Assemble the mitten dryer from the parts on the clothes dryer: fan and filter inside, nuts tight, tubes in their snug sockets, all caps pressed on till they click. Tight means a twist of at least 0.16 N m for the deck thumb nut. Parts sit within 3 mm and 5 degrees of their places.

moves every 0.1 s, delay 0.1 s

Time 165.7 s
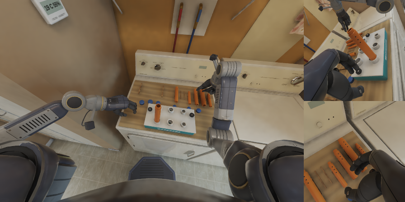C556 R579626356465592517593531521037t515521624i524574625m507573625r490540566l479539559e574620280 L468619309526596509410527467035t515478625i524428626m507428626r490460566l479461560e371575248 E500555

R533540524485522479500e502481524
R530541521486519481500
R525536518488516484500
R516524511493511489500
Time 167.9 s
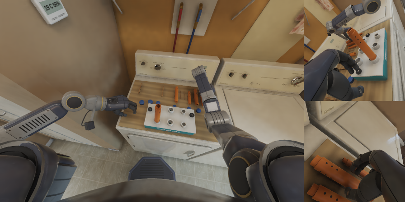C556 R596656366501600500599499484037t515521624i524574625m507573625r490540566l479539559e570611292 L468619309526596509410527467035t515478625i524428626m507428626r490460566l479461560e371575248 E500555

R500504499t500504500i500496500m500496500
R500501499m500495500
R500501499t500504500i500495500m500495500
Rt500504500i500495500m500495500
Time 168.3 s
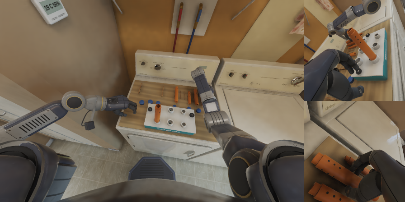C556 R596657366501600500599499484030t515524624i524569625m507569625r490540566l479539559e570611292 L468619309526596509410527467035t515478625i524428626m507428626r490460566l479461560e371575248 E500555

Rt500499500i500495500m499500500
Rt500504499i499499499m499498499
R500499499t501514497i499496499m499494498r500501498l500500498
R501495499t502523493i498492497m500490496r500500497
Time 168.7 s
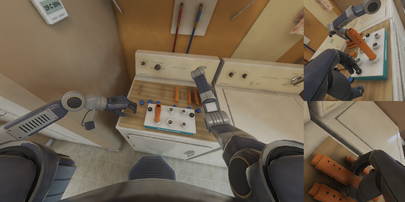C556 R596657366500600500599499484028t515525624i524568625m506568625r490540565l479539559e570611292 L468619309526596509410527467035t515478625i524428626m507428626r490460566l479461560e371575248 E500555

R500488498501499501500t502524493i499489497m500489496r500500497l501500497
R494474495503496504500i499488497m500487496r500500497
R486463491506492507500r500500497l501501498
R477457488510487512500r500500497l500500498
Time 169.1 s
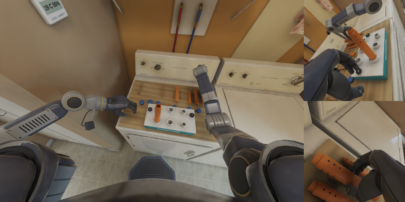C556 R592647365495600505599506490025t515527624i524567625m507567625r490540562l479540556e572613288 L468619309526596509410527467035t515478625i524428626m507428626r490460566l479461560e371575248 E500555

R470455484512483516500m499488495r500500497l500500498e507514480
R465452481515480518500
R462451481516478520500r500501497l500501498
R460458481517476522500
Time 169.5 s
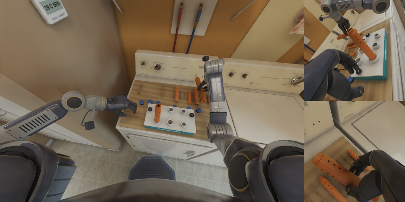C556 R576626359465592520593530523025t515526624i524567625m506567625r490540559l479540553e573620280 L468619309526596509410527467035t515478625i524428626m507428626r490460566l479461560e371575248 E500555

R459470481518476522500
R459484482517476522500i498490497m500489496r500501499l500501499
R458495482517475523500
R458501482518476523500
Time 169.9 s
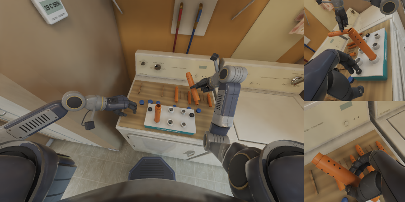C556 R557617351431569522564545563025t515526624i523567625m506567625r490541557l478541552e568627269 L468619309526596509410527467035t515478625i524428626m507428626r490460566l479461560e371575248 E500555

R458502483518476523500t501522493r499501499l500501499
R457503484518476523500
R457503484518476523500
R456503484518476522500
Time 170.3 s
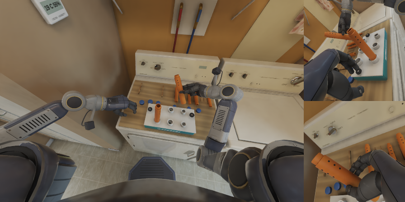C556 R537617343407537506521538590025t515526624i523567625m506567625r490542556l478542551e559634255 L468619309526596509410527467035t515478625i524428626m507428626r490460566l479461560e371575248 E500555

R456504485518477522500
R457505485517477523500
R458507486516478522500
R465509489514482518500
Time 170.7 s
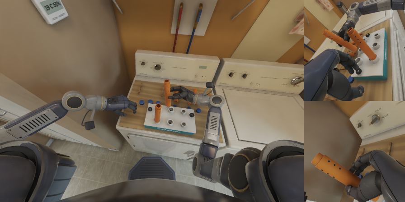C556 R517618336403507477478513597025t515526624i523567625m506567625r490542556l478542551e555635250 L468619309526596509410527467035t515478625i524428626m507428626r490460566l479461560e371575249 E500555

R476511491510487513500
R487508494505493507500
R495504497
hold
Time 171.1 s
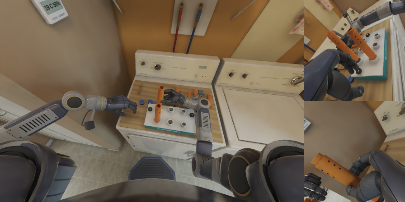C556 R510621333406498466466500594025t515526624i523567625m506567625r490542556l478542551e555635250 L468619309526596509410527467035t515478625i524428626m507428626r490460566l479461560e371575248 E500555

hold
R501499499
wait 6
R501500499501499500500
R501501499501499499500
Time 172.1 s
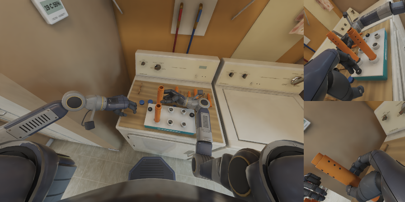C556 R510621333406498466466500594025t515526624i523567625m506567625r490542556l478542551e555635251 L468619309526596509410527467035t515478625i524428626m507428626r490460566l479461560e371575248 E500555

R501503499501499499500
R501504498
R501505499
R501505499
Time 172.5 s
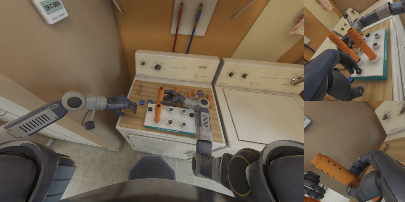C556 R511623333407500464464500593025t515526624i523567625m506567625r490542556l478542551e555635251 L468619309526596509410527467035t515478625i524428626m507428626r490460566l479461560e371575248 E500555

R501505499
R500505499
R500505499
R501505498
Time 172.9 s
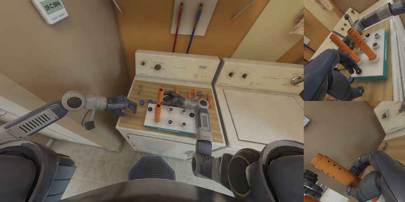C556 R511625333406500465465500594025t515526624i523567625m506567625r490542556l478542551e555635251 L468619309526596509410527467035t515478625i524428626m507428626r490460566l479461560e371575248 E500555

R501505498
R501505499
R500505499
R500504499
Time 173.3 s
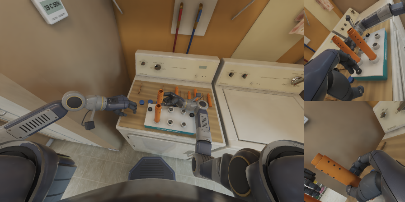C556 R511628333406500465465500594025t514526624i523567625m506567625r490542556l478542551e555635251 L468619309526596509410527467035t515478625i524428626m507428626r490460566l479461560e371575248 E500555

R500503499
hold
R501500499
hold
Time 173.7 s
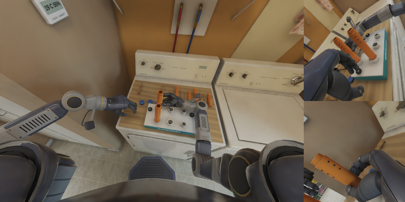C556 R510629333406500465465500594025t514526624i523567625m506567625r490542556l478542551e555635251 L468619309526596509410527467035t515478625i524428626m507428626r490460566l479461560e371575248 E500555

hold
Rt501515496i500494498m499492497
R501498499t500504499i500499499m500498499
Rt500499500i500501500m500501500
R504499500t500498500i500502500m500502500
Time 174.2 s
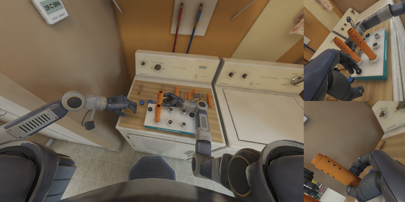C556 R511629333406500465465500594027t514525624i523568625m506568625r490542556l478542551e555635251 L468619309526596509410527467035t515478625i524428626m507428626r490460566l479461560e371575248 E500555

R512499503500501499500t500497500i500503500m500503500
R520499507499502498500t500495500i500505500m500506500r500500501l500499501
R523499511494507494500t501496500m500505500r500500503l501498503
R523498514490512490500r500499504l501498506
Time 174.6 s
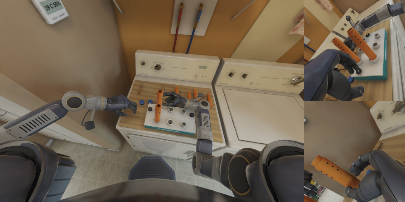C556 R517629336406502467467502594036t514521624i523572625m506573626r490542557l478542551e556635253 L468619309526596509410527467035t515478625i524428626m507428626r490460566l479461560e371575248 E500555

R520498515486517485500r500498507l500499503
R516497515482521481500t500504500i500497500m500496499r500498507l501499506
R515496516481523479500t500506499i500498500m500497499l501499504
R515496517481523479500t500503500m500497500
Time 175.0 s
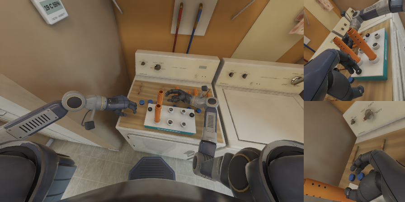C556 R525629344403521492498530595035t515522624i523572625m506572625r490540565l479539558e556635251 L468619309526596509410527467035t515478625i524428626m507428626r490460566l479461560e371575248 E500555

R514497518481523480500t500505499i500498500m500497500e510496515
R514497518481524480500t501513497i500494499m500494498r500501497l500500498
R515496519481524479500t500501500i500500501m500499500r500501500l500500501
R513496519481523479500t500494502i500501501m500502501r500500501l500500501
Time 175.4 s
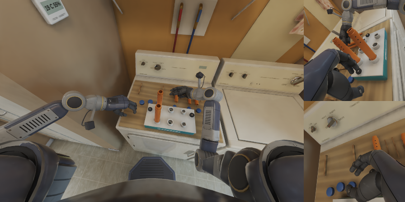C556 R531629353415551514542549576021t516532622i523568624m506567624r490540564l479539558e560632261 L468619309526596509410527467035t515478625i524428626m507428626r490460566l479461560e371575248 E500555

R513497519480523480500
R513498520480524480500t500496501
R513501520481524479500
R512506520481523479500
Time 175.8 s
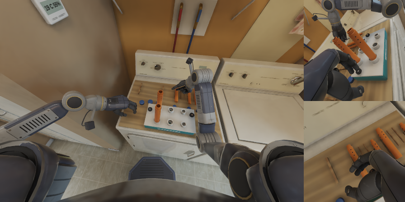C556 R538629363442579521579548539031t515524625i523570626m506570625r490540566l478539560e561622283 L468619309526596509410527467035t515478625i524428626m507428626r490460566l479461560e371575248 E500555

R511516519482521481500
R510525518483520482500
R510529516485518484500
R508529514488515486500
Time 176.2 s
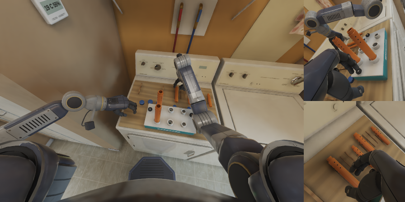C556 R544638371473596510596527500031t515524625i523570626m506570625r490540566l478539560e555608298 L468619309526596509410527467035t515478625i524428626m507428626r490460566l479461560e371575248 E500555

R507524509491511490500
R505513503495506494500
R503504500
R501501499500501500500
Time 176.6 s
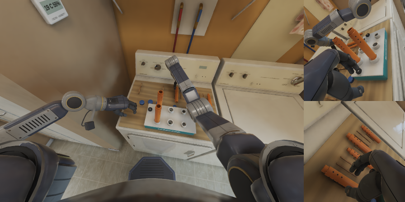C556 R547646374487599502598513484031t515524625i523570626m506570625r490540566l478539560e550602303 L468619309526596509410527467035t515478625i524428626m507428626r490460566l479461560e372575248 E500555

hold
hold
hold
R501501499
R501505499
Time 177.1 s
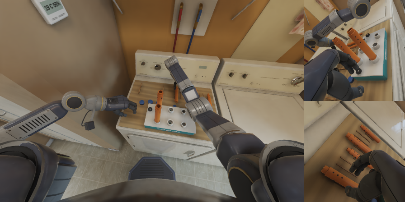C556 R547647374486599502598514483031t515524625i523570626m506570625r490540566l478539560e550601303 L468619309526596509410527467035t515478625i524428626m507428626r490460566l479461560e371575248 E500555

R501512498
R501518498
R501520499
R501518499501499500500
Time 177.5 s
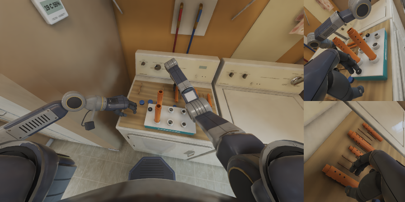C556 R547653374486599502598514484031t515524625i523570626m506570625r490540566l478539560e549602302 L468619309526596509410527467035t515478625i524428626m507428626r490460566l479461560e371575248 E500555

R501511499
R501505498500500500500t500505500i500495500m500496500
R500501498t500506500i500494500m500495500
R500500499t500506500i500494500m500495500
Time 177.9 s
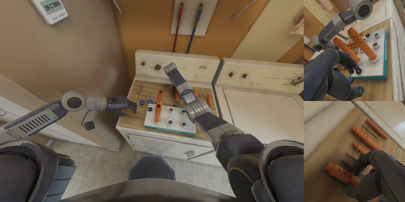C556 R547658374486599502598514484026t515526625i524567626m506568625r490540566l478539560e548603302 L468619309526596509410527467035t515478625i524428626m507428626r490460566l479461560e371575248 E500555

Rt500505500i500498500m500495500
R501500499t500506498i500496499m500498499
Rt501515495i499492497m500494497r500500497l501500498
R501499498t502522492i498488496m500491496
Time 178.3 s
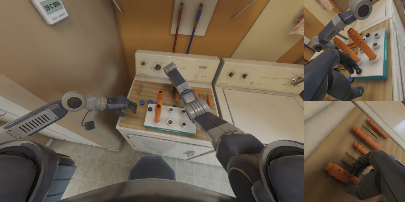C556 R547658375486599502598514484021t515529625i524565626m506565625r490540566l478539560e548603302 L468619309526596509410527467035t515478625i524428626m507428626r490460566l479461560e371575248 E500555

R501495498t502522492m499490496r500500497l501500497
R501488498501499501500t502522492i498488496m499490496r500500497l501500497
R499476493503496503500r500500497
R498466487506493506500i499487496r500500497l500500498e519517487
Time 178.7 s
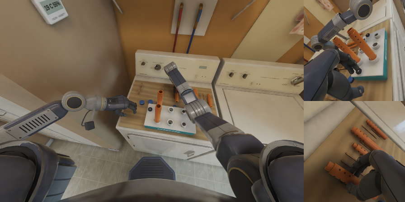C556 R547654374485599503598515486019t515531624i523564625m506565625r490540562l479539556e550606300 L468619309526596509410527467035t515478625i524428626m507428626r490460566l479461560e371575248 E500555

R498463481508490509500r500501497l500500498
R498465477510488511500
R497466476511486513500r500501497l500501498
R495462472513483515500
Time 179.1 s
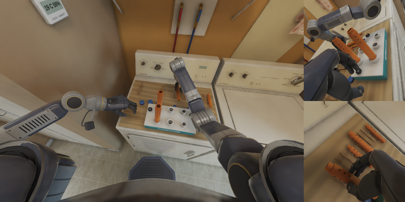C556 R544638366470595513595529505019t515531624i524564625m506565625r490541559l479539554e559616290 L468619309526596509410527467035t515478625i524428626m507428626r490460566l479461560e371575248 E500555

R494457468516480517500
R494460465518478519500t503522493r500501499l500501499
R493469463518477520500
R492482463518477521500
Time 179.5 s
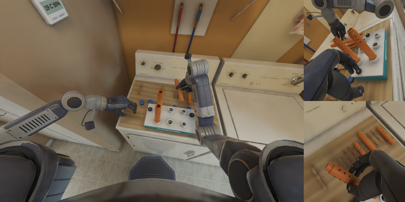C556 R540621353442578521578547542019t515530624i524564625m506565625r490541557l478541552e562626275 L468619309526596509410527467035t515478625i524428626m507428626r490460566l479461560e371575248 E500555

R492494464519476521500i498488496r499501499l500501499
R492500464519476521500t503521493
R492502464519477521500
R491503465519477521500t503520493i498489496m500491496r500501500
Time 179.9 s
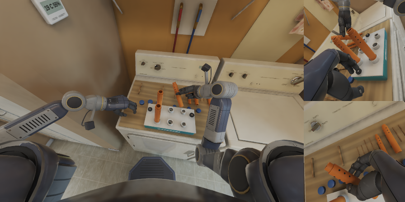C556 R535617337415551513541548577019t515530624i524564625m506565625r490542556l478542551e556635251 L468619309526596509410527467035t515478625i524428626m507428626r490460566l479461560e371575248 E500555

R491503465520476521500
R490502466520476521500t504519493
R490502466519477521500t504520493i498488496
R490505468518478520500t503522492m499490496
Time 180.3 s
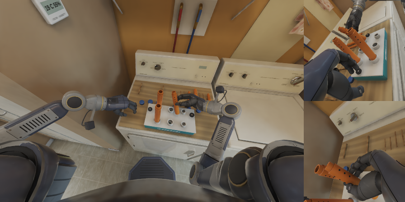C556 R531617321403520491497528596019t516530624i523564625m506564625r490543556l478542551e548636238 L468619309526596509410527467035t515478625i524428626m507428626r490460566l479461560e371575249 E500555

R491509471517479518500
R493509477513484513500i499487496
R496507486508491508500
R498505493504496504500
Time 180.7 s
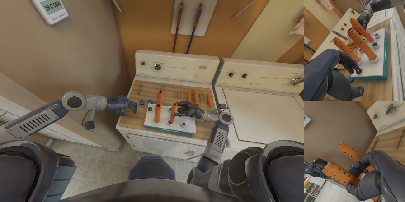C556 R527620309405502468468502595019t516530624i523564625m506564625r490543556l478542551e547636235 L468619309526596509410527467035t515478625i524428626m507428626r490460566l479461560e371575249 E500555

hold
R500500498500499500500
R501499499
hold
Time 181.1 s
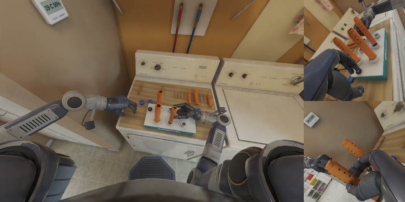C556 R527621308406501465465500594019t516530624i524564625m506564625r490543556l478542551e547636236 L468619309526596509410527467035t515478625i524428626m507428626r490460566l479461560e371575249 E500555

hold
hold
R500500499
R500502499500500502500
R500504500500500503500
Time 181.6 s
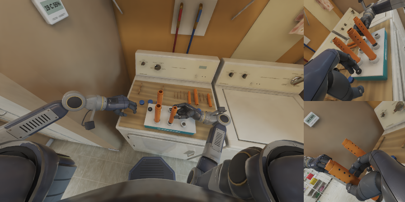C556 R527621308406500465465499594019t516530624i524564625m506564625r490543556l478542551e547636235 L468619309526596509410527467035t515478625i524428626m507428626r490460566l479461560e371575249 E500555

R501505500
R501504499
R501505499
R500505499
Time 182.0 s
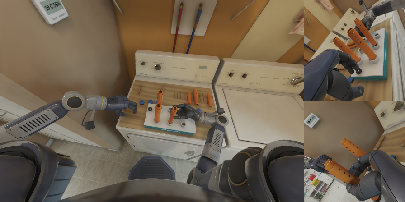C556 R527624309406498465465499594019t516530624i524564625m506564625r490543556l478542551e547636235 L468619309526596509410527467035t515478625i524428626m507428626r490460566l479461560e371575249 E500555

R500505498501500500500
R501505498
R501505499
R501505500
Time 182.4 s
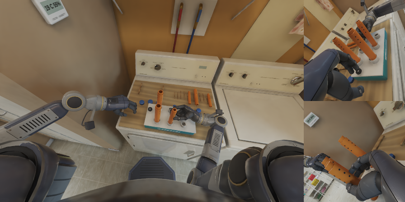C556 R527626308406499465465498594019t516530624i524564625m506564625r490543556l478542551e546636235 L468619309526596509410527467035t515478625i524428626m507428626r490460566l479461560e371575249 E500555

R500505499
R500505499t501522492
R501505499
R501505499
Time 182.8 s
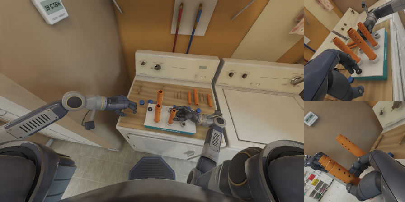C556 R527629309406499465465498594019t515530624i524564625m506564625r490543556l478542551e546636235 L468619309526596509410527467035t515478625i524428626m507428626r490460566l479461560e371575249 E500555

hold
R500501499
hold
hold
Rt501516495i499491497m500494498
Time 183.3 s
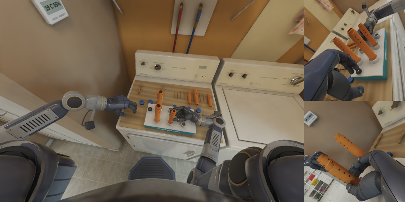C556 R527629309406499465465498594019t515530624i524564625m506564625r490543556l478542551e546636235 L468619309526596509410527467035t515478625i524428626m507428626r490460566l479461560e371575249 E500555

R501499499t500505499i500497499m500498499
R502499499t500499500i500501500m500501500
R504499500t500498500i500502500m500502500
R512498504500501500500t500497500i500503500m500503500
R520497508498502498500t500496500i500504500m500504500
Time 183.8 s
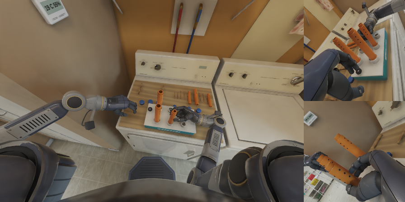C556 R529629310406499466466498594024t515527624i524567625m506567625r490543556l478542551e547636237 L468619309526596509410527467035t515478625i524428626m507428626r490460566l479461560e371575249 E500555

R526493513494507494500t500496500i500504500r500500503l500499501
R529488518491512489500t500497500m500502500r500499504l501498505
R528489521487517484500m500501500r500498507l501499504
R526493524484522481500r500499504l501499506
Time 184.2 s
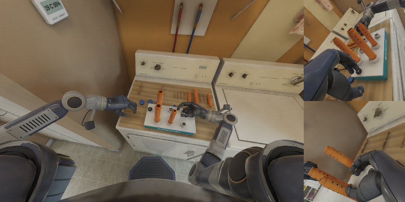C556 R540626318402511482484516597032t515523624i524570625m506570625r490542561l478540555e550636242 L468619309526596509410527467035t515478625i524428626m507428626r490460566l479461560e371575248 E500555

R525496525483524479500r500500503
R524496525482523478500r500500502l501499503
R523496526482523479500l500500501
R524497527483524479500r500500501l500500501e519497521
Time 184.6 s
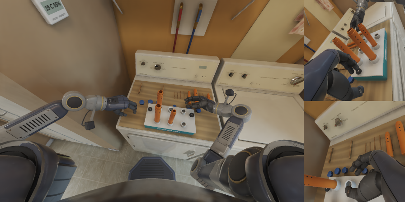C556 R552625331409541509527540588032t515523624i524571625m506570625r490541564l479539559e555635247 L468619309526596509410527467035t515478625i524428626m507428626r490460566l479461560e371575249 E500555

R524497527483524478500r500499501l500500501e522494527
R523496527482524478500
R522496528482524479500r500499501
R522498529482524479500
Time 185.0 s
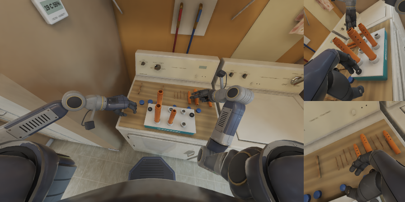C556 R563625344434571523568545558032t515523624i524571625m506570625r490540565l478539560e564631262 L468619309526596509410527467035t515478625i524428626m507428626r490460566l479461560e371575249 E500555

R522501529482524478500
R522506529482524478500
R522519530482524479500
R521531529483523479500
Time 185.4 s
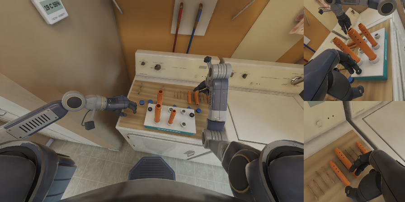C556 R574629357469593518594528517032t515523624i524571625m506570625r490540566l478539560e568621281 L468619309526596509410527467035t515478625i524428626m507428626r490460566l479461560e371575248 E500555

R518535525485520481500
R516535522487517484500
R513530516489513487500
R508520509493509492500
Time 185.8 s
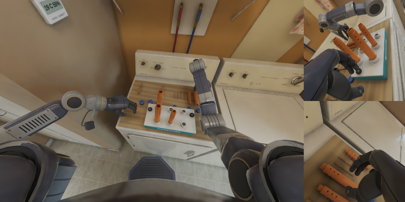C556 R582644367496600503599504488032t515523624i524571625m506570625r490540566l478539560e565612293 L468619309526596509410527467035t515478625i524428626m507428626r490460566l479461560e371575248 E500555

R504511504497505496500
hold
R501501498
hold
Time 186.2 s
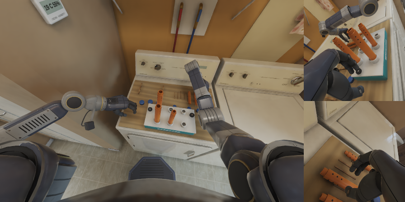C556 R583646368500600500599500483032t515523624i524571625m506570625r490540566l478539560e564609295 L468619309526596509410527467035t515478625i524428626m507428626r490460566l479461560e371575248 E500555

hold
hold
R500502499
R500505499499500500500
R500512499
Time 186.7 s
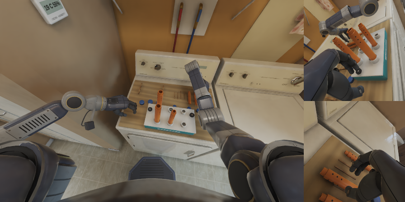C556 R583647368500600500599500484032t515523624i524571625m506570625r490540566l478539560e564609295 L468619309526596509410527467035t515478625i524428626m507428626r490460566l479461560e371575248 E500555

R500518499
R501521499
R501518499
R500512499
